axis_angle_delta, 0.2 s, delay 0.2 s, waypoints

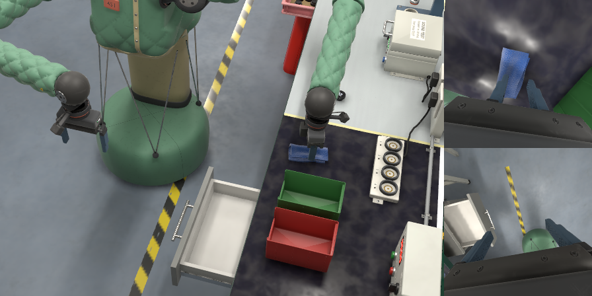R 810 156 929, 0 0 -100, 0 -100 0, 110. L 536 770 792, 0 1 -100, 98 22 0, 40. Camera 1787 811 2172, -64 -17 -75, -27 96 1

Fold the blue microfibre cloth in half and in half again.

right position: 0.0 0.0 0.0; rotation: 0.66 -0.75 0.06 0.1
left position: 0.1 0.1 0.2; rotation: 0.00 -0.02 1.00 17.0
